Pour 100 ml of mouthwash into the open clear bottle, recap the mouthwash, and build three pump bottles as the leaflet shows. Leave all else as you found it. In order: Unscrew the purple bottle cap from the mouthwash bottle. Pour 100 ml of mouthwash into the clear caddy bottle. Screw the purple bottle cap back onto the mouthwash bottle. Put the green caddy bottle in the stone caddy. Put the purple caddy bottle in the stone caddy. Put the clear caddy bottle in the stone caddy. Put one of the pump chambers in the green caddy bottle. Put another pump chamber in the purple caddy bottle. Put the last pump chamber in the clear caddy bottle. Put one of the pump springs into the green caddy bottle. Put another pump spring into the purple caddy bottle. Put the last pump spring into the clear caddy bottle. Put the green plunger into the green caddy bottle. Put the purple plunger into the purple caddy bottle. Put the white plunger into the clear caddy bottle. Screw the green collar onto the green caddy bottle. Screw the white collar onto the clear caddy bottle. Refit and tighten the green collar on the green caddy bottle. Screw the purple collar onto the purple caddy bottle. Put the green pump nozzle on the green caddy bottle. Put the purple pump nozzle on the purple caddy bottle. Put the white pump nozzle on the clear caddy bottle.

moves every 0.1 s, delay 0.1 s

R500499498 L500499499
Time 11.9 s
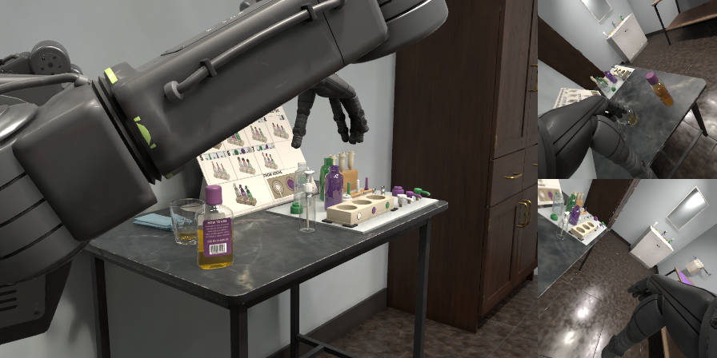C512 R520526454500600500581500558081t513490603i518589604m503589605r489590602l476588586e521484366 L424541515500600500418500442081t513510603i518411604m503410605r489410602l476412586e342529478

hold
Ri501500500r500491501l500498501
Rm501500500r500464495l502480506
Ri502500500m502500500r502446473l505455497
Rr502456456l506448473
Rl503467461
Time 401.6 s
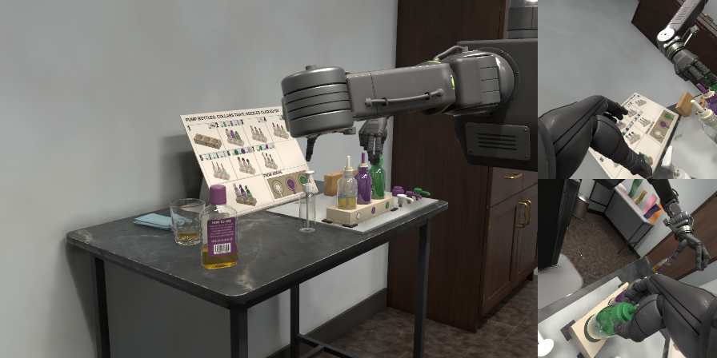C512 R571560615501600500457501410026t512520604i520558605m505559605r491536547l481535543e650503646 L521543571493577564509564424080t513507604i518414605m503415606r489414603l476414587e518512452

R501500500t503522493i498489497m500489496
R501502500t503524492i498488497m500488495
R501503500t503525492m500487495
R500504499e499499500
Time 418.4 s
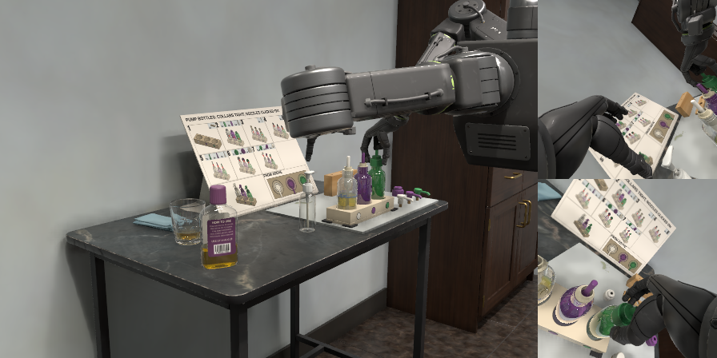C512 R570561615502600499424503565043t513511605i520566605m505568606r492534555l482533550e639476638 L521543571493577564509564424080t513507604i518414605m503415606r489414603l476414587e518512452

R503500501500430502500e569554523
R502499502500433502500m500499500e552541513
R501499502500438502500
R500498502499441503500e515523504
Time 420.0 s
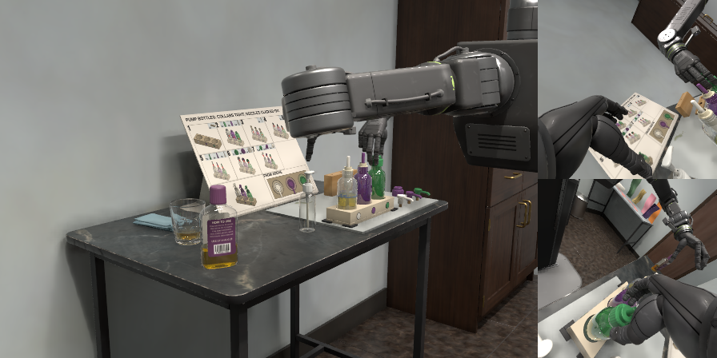C512 R570561615500600500456500410043t513511605i520567605m505567606r492534555l482533550e650503646 L521543571493577564509564424080t513507604i518414605m503415606r489414603l476414587e518513452

Rt500510500i500490500
Rt500505500i500495500m500494500
R501499500t500505500i500495500m500495500
R501500500t501512497i499494499m500494498
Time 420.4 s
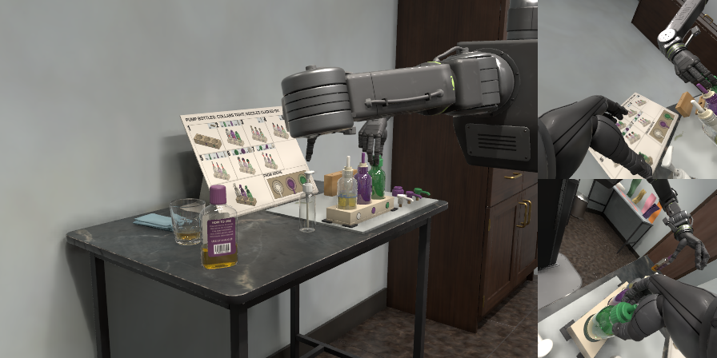C512 R571561615500600500456500410030t513517605i520560605m505560606r492534555l482533550e650503646 L521543571493577564509564424080t513507604i518414605m503415606r489414603l476414587e518513452

R501501500t503533487i498484495m499485493r500500498l500500498
R501503500t507547472i497475490m499477488
R501504500t506544475i497476490m499478489r500500498l501500498
R501505500500506500500t505542477r500500498l501501498
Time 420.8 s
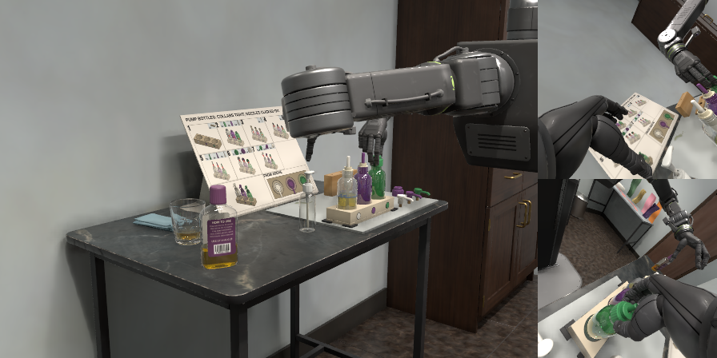C512 R571561615500600500456500410025t513521604i518559605m507559605r492534553l482533548e650503646 L521543571493577564509564424080t513507604i518414605m503415606r489414603l476414587e518513452

R500505500500517499500t504539481i499478493m497480492r500500498e508496500
R500505500500533499500t503533485i502481494m500484494r500500498l500500498e516489499
R500505500501549500500t503528489i502485496m501487496r500500498l500500498e523483498
R501505500501559500500t504521494i500489498m501491498r500500498
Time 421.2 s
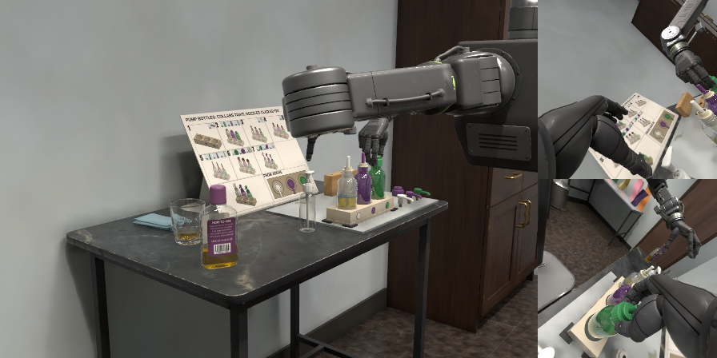C512 R571562615501600501432502427025t508520604i520557605m505558604r492534551l482534546e655500646 L521543571493577564509564424080t513507604i518414605m503415606r489414603l476414587e518513452

R501505499500563501500t507516496i499494499m500493499r500500498l500500498e520491498
R501505499499564501500t511511498i499498500m499495499r500500498e513507500
R500504500499566502500t512508499i499499500m499496499r500501498l500501498
R499501501500568503500i499496500m500495500l500501499
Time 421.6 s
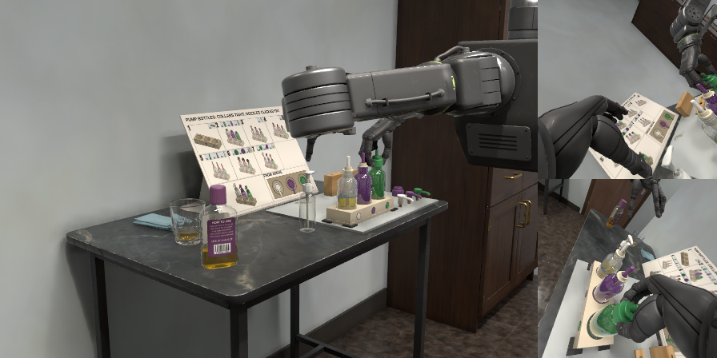C512 R571563615504600500401504487025t511520604i520558605m505559605r492534548l482534543e660499646 L521543571493577564509564424080t513507604i518414605m503415606r489414603l476414587e518513452

R499500500501570504500t506513498i499492499m500492499r500501500l500500501e471508502
R498500500501571503500t505525492i498485496m500487496r500500501e451494499
R499500499501571503500t505538484i497480493m499482492e435475493
R499500499502570502500t506533487i497483494m499485493r499501500l500500499e420447480
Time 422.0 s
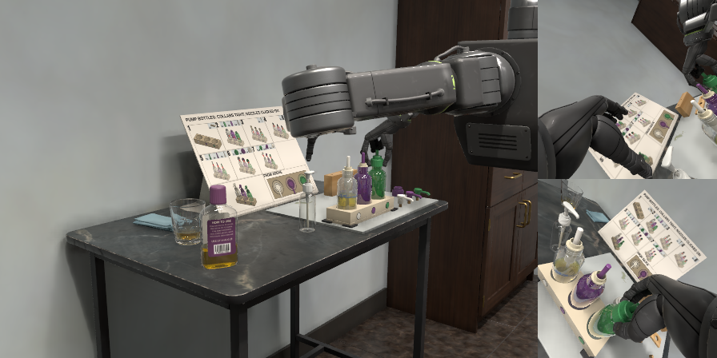C512 R571563615502600498420503560025t511519604i521557605m505557605r492535549l482534544e648498646 L521543571493577564509564424080t513507604i518414605m503415606r489414603l476414587e518512452

R500500499502569501500t507528490i497486495m500487495r499501499l500501499e413429463
R501500501503570500500t508523493i498489497m500490497e415427450
R502500503503571499500t511518496i498492498m500491498r500501499e424440443
R502500502503562499500t511514498i498494499m500493499e440458448
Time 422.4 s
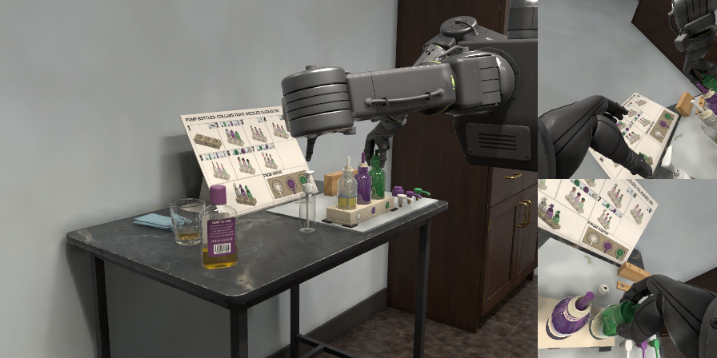C512 R570563615500600498483502598025t509520604i521557605m505558605r491536548l482535543e623477633 L521543571493577564509564424080t513507604i518414605m503415606r489414603l476414587e518512452

R502500501503541499500t509511499i498495499m500494499
R502499500502521500500t499507499i499496499m500496499
Rt498507498i499496499m500497499r500499501l500499501
Rt498506498i499497499r500499502
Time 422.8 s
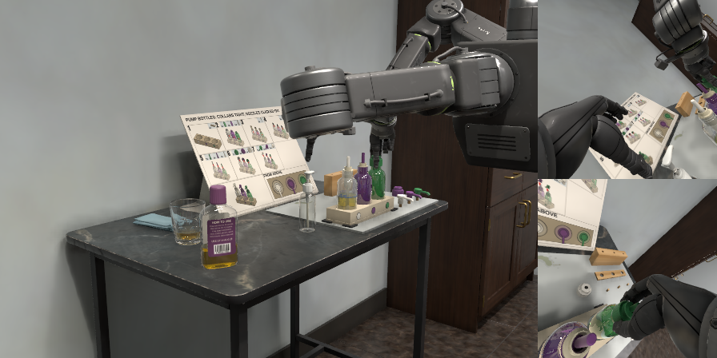C512 R571563615500600500518500598026t511519605i520558606m505558606r491536548l482535543e614471625 L521543571493577564509564424080t513507604i518414605m503415606r489414603l476414587e518513452

Rt500506499m500497499r500498503l501499502
R501500500t501505499r500499503l501499503
Rt501507499i500497500l500500501
R501496500t500503500i500499500m500499500r500500499e499495496
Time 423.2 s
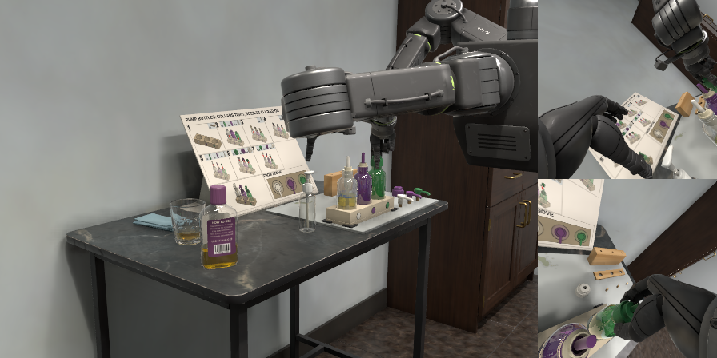C512 R571563615500600500519500598027t511518605i520558605m505558606r491535551l482534546e614471624 L521543571493577564509564424080t513507604i518414605m503415606r489414603l476414587e518513452

R501493501t500501500i500501500m500501500l500500499e500489493
R501493500500495500500t500499500m500501500l500500499e500484489
R501494500500487500500t500498500i500502500m500502500r500501499l500500499e502482488
R501497500500471500500t500498500i500502500m500502500e511483494
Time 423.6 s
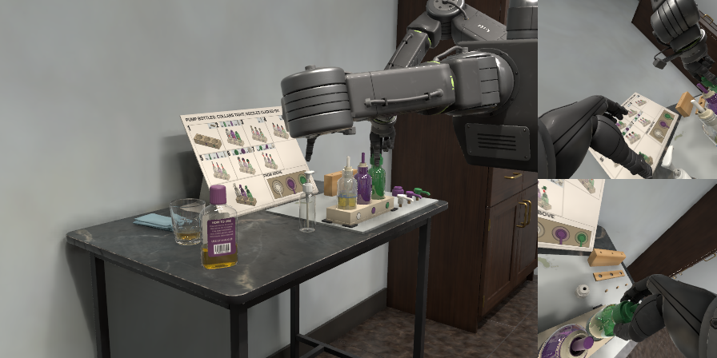C512 R570561615500600500514500599031t510517605i521560606m505560606r491535549l482534545e614467622 L521543571493577564509564424080t513507604i518414605m503415606r489414603l476414587e518512452

R501498500500455500500t500495500i500505500m500506500
R501499500499443500500t501495499i500507499m500507499r500499502l500500501e541505528
R502500499499437500500t502496500i499506500r500499504l500500503e559527548
R502500499500435500500m501502499r500500503e572547557
